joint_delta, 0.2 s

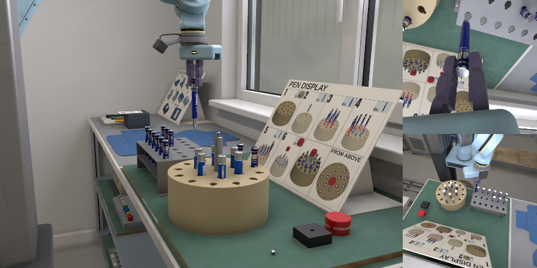R joints 49 29 -26 88 -9 79 -38, 273 -485 288, 0 0 -100, 88 48 0, 14. Torso joints 525. Camera -627 -163 350, 92 -35 -20, -36 -93 0

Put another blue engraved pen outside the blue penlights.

R544492522507490493391495
